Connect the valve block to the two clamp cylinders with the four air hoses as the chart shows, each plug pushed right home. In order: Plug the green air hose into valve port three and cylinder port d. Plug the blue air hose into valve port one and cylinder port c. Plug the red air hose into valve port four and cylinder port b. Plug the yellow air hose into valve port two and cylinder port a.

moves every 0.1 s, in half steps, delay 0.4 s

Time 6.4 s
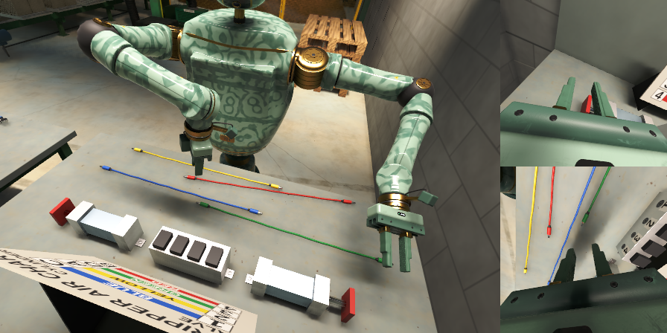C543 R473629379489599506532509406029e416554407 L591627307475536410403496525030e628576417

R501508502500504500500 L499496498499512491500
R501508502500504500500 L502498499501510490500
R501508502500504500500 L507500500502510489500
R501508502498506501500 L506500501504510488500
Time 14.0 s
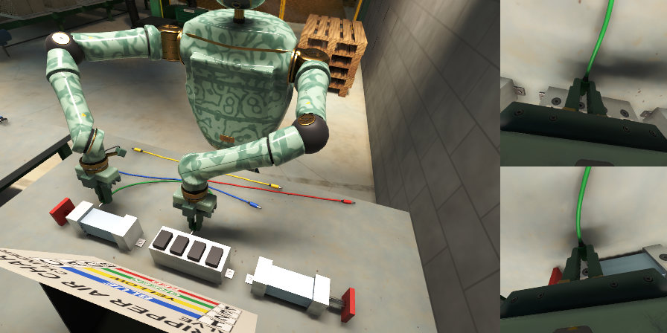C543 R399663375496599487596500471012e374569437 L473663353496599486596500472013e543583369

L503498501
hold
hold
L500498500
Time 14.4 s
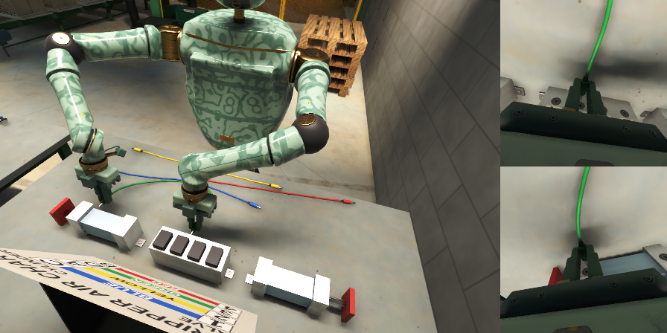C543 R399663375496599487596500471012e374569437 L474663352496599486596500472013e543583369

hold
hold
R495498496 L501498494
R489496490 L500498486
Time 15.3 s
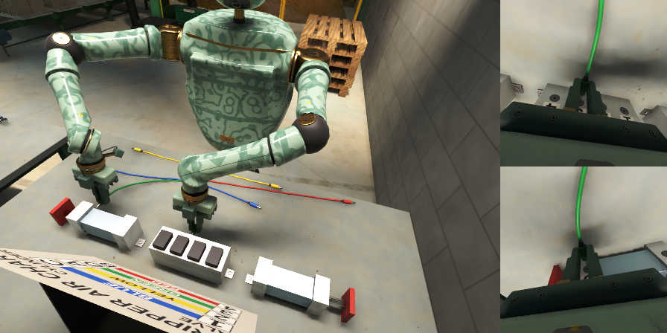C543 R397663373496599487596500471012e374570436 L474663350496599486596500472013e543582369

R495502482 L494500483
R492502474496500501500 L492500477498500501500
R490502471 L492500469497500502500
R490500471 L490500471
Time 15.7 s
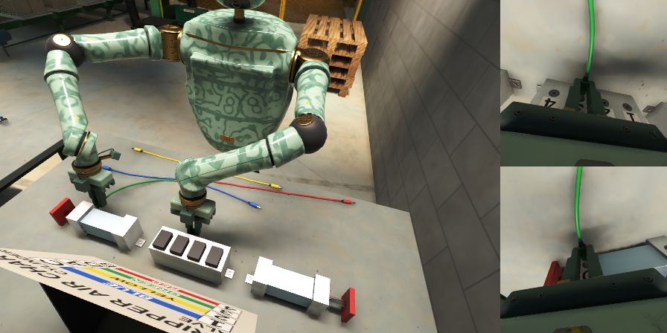C543 R396663371496599487596500471012e375570435 L473663347496599487596500472013e541583369

R488502467 L490500466494500502500
R489502469494498502500 L491500468
hold
R495502484494500502500 L495500484495502503500
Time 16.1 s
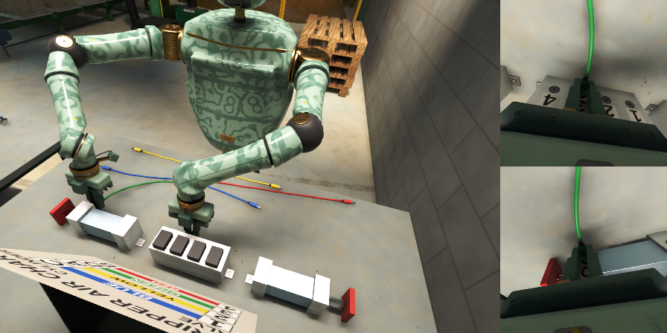C543 R395663368496599487596500471012e377571432 L472663345496599487596500472013e539584369

R498500494497500502500 L498500494497502502500
R498500497 L499500496498500501500
R499500496
hold
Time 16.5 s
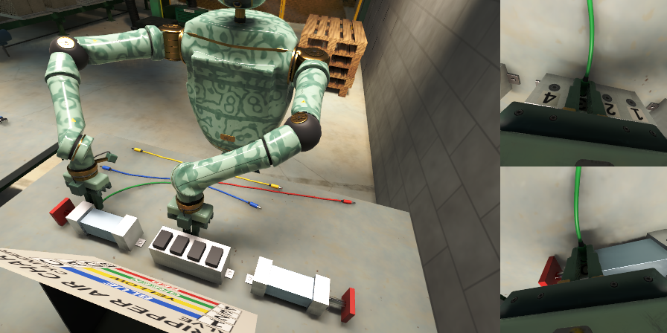C543 R395663367496599487596500471012e377571432 L472663344496599487596500472013e539584369

hold
R499500496497500499517 L498500494498500501517
hold
R499502498500500500500
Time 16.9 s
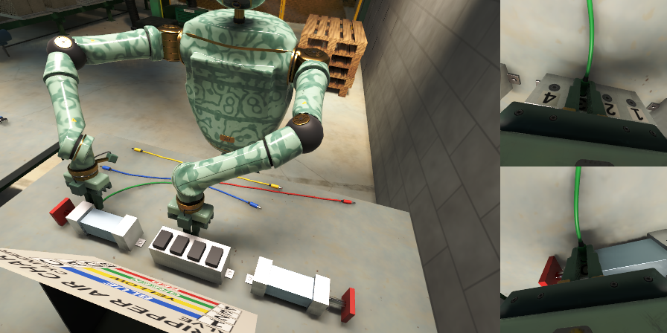C543 R395663367496599487596500471012e376571433 L472663344496599487596500472013e540583369

hold
R501488502 L502488503
R499468503 L504468502500498500500
R497456507500508500500 L506454506500492500500
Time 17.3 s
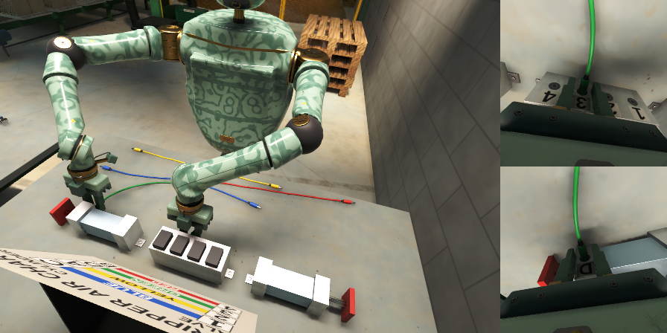C543 R395663366496599486596500471029e376571433 L472663343496599487596500472030e540583369

R497458517500520500500 L513456513499484498500
R493468526500528500500 L522468519500476500500
R489482534500532500500 L531482525500470500500
R487492539500536500500e480504532 L537492531502468499500
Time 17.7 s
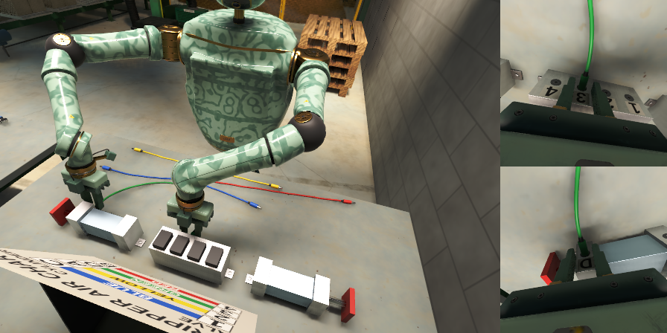C543 R395658367496599486595500469029e375568434 L473658344496599486597500474030e541580368

R488498544502536499500e480510535 L538498533502470499500
R486500548502536499500 L539498534500468500500
R485500546500536500500 L540500536500468500500
R486500545500536500500 L542500535502468499500e535508499
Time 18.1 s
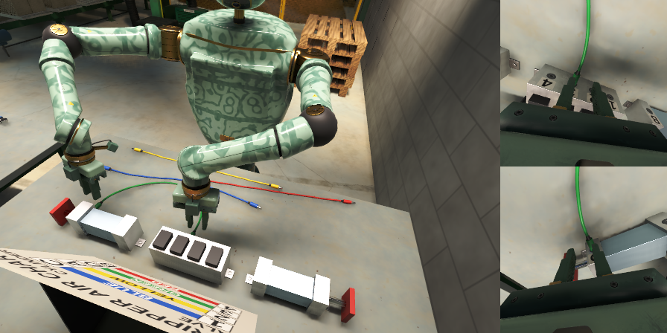C543 R393653374492599487585500448029e372566440 L479653349499599486600500495030e547576367

R486500545500536500500 L541500533502468499500
R486500545500536500500 L541500533500468500500
R486502548502536499500 L540502536500470500500
R486504548502536499500 L540504536502470499500
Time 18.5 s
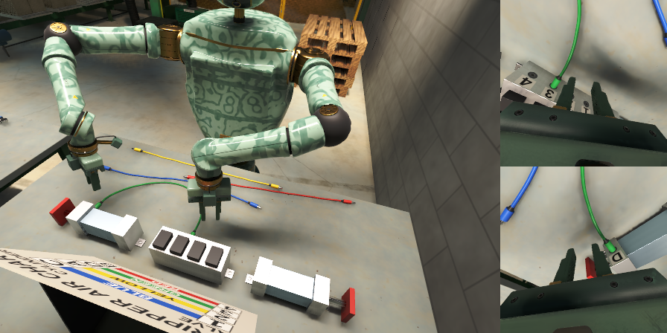C543 R389653384490599490568500427029e368566448 L487653356502599486598500519030e555576367

R486508548502536499500e487516539 L540508536502468499500
R486510545500536500500e489522538 L541510533500468500500
R485514546500536500500 L542512535500468500500
R486514545500536500500 L540514536502468499500
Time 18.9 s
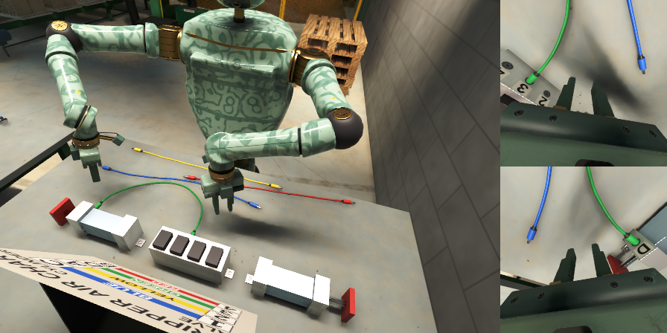C543 R386654394488599493545500411029e365567456 L496654364505599487591500541030e562577367

R487516546500536500500 L539516534502468499500
R486514545500536500500 L539514534500470500500
R485514546502536499500 L542514535500468500500
R486514545502536499500 L541514533500468500500
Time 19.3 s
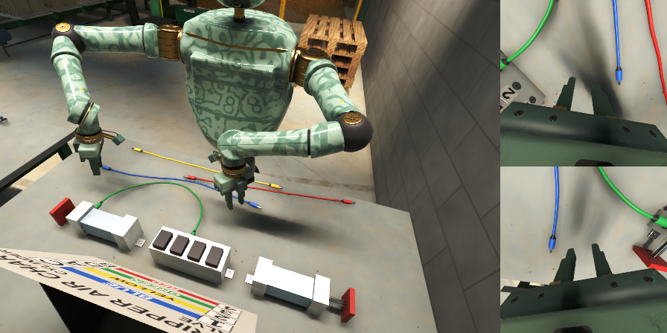C543 R383657403486599497519499402029e362571465 L505656372508599489578500562030e569580369

R489512541500536500500 L535512532502468499500
R490508535500532500500 L529508526502470499500
R493504526500528500500 L522506519500476500500
R495502515501520502500 L514502510500484500500
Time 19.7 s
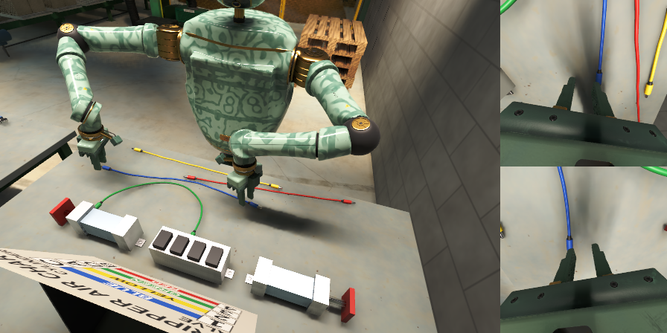C543 R380660413487599501492500400029e361573472 L513660379510599491561501579030e575584371

L506500506
L501500502
hold
hold
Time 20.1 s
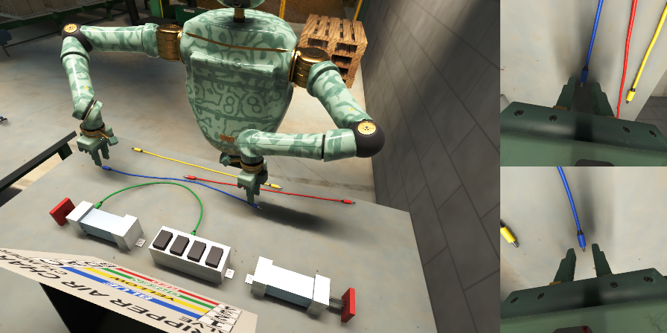C543 R378661419486599504472500404029e361574477 L518661383512599494546500589030e579586372

R504514499 L501516497
R509530499499500498500 L499532496
R506538498 L499538496
R504534499 L498536497
R503526501 L500528500
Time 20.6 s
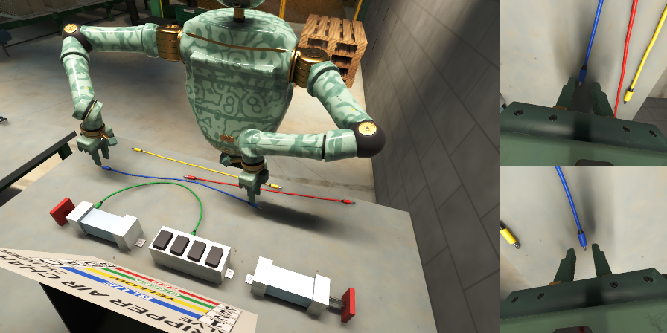C543 R378662419486599504471500404029e361575476 L518661383512599494545500589030e579587372

R501518502 L500518500
L501508502
hold
L500500500
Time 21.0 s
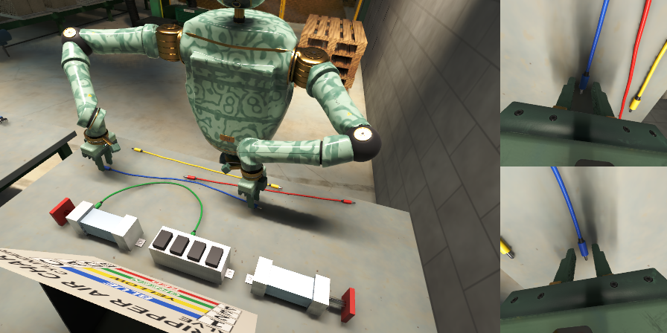C543 R379669419487599504471500404029e361577473 L518669382512599494545500589030e578591373

L500500500
R500500500
hold
R500500500502500499470 L500498500499500498470
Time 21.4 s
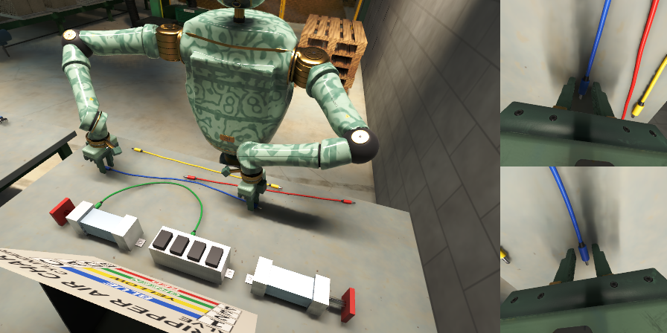C543 R379671419487599504471500404029e361577473 L518671382512599494545500589030e578592373

hold
L500500500500500500500
L501500502
R503482501498496501500 L501484502500502500500
R503456498498492501500 L501456497500508500500
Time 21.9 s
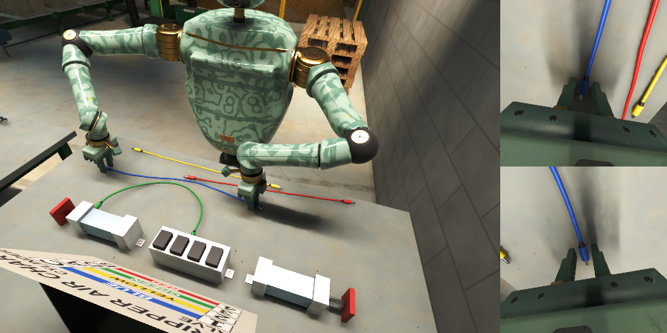C543 R379671418487599504471500404012e361577472 L518671382513599494546500589013e578592373

R507440488500482500500 L496438491500516500500
R517440475503472501500 L490438480500526500500
R526446456501464502500e501474468 L484446465500532500500
R537456440500462500500 L478456452500534500500
